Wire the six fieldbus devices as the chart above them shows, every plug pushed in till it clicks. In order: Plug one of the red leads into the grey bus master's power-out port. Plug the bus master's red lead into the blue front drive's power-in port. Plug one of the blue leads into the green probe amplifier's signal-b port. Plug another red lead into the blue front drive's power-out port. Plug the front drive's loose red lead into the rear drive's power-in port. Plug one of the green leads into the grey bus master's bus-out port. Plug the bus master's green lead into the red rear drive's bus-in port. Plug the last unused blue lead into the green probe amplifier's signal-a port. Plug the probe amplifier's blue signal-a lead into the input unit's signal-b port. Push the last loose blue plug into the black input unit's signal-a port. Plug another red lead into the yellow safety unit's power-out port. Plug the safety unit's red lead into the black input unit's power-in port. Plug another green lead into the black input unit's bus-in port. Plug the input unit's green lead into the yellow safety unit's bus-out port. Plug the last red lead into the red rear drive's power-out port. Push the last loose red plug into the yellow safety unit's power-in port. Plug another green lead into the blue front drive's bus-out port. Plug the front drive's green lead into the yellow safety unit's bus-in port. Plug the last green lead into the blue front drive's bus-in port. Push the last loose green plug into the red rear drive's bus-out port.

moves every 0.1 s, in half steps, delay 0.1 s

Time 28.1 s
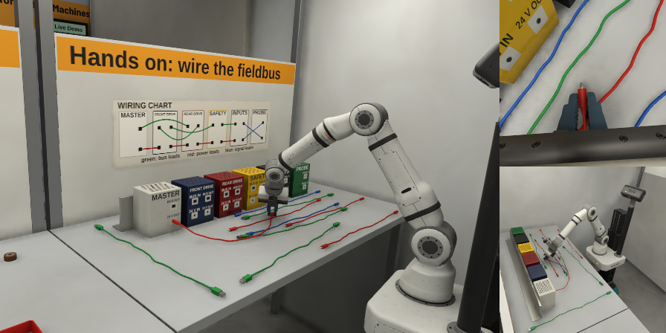C512 R529626610504588547600500491011e592521542

hold
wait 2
R496480496500498500500
R491460487500496500500
R480448470500490500500
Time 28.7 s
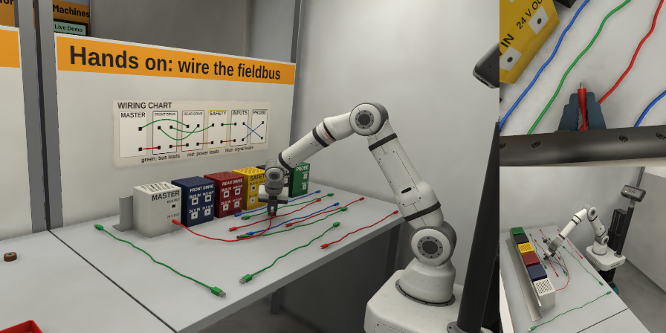C512 R529623609504588547600500492010e593520540

R465448453500484500500
R453456436500478500500
R444468424500474500500
R438480417500470500500
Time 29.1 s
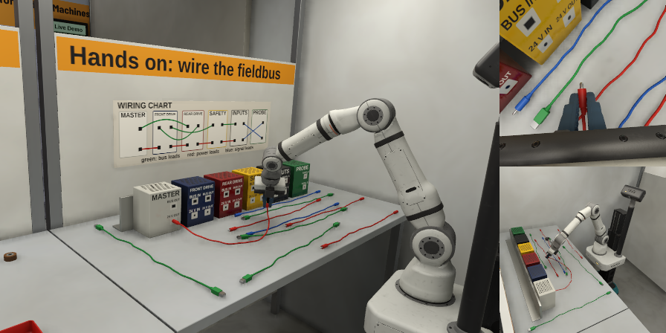C512 R520613598497588547600500506010e595517533

R436488415500468500500
R436494413498466500500
R434498413498466500500
R432500415500466500500
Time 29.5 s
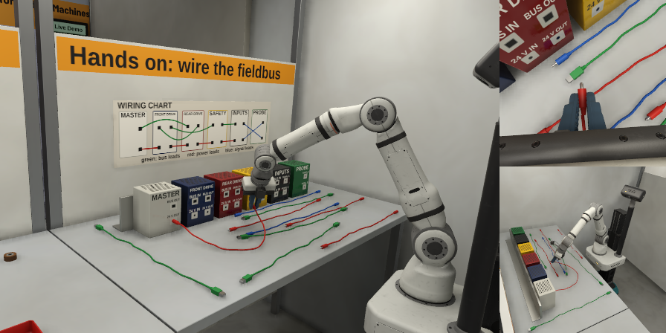C512 R506611579486588545595500530010e593517526

R432500417500466500500
R428502420500466502500
R423506426500466502500
R418512442498468500500
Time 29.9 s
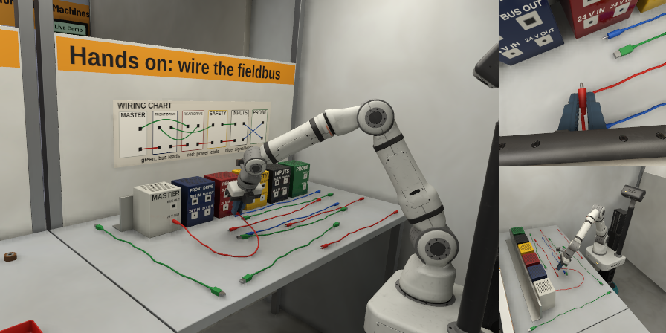C512 R491611561475588540585500553010e587519521

R415518462498472500500
R424524498500476502500
R438524529500482502500
R453518543500488502500
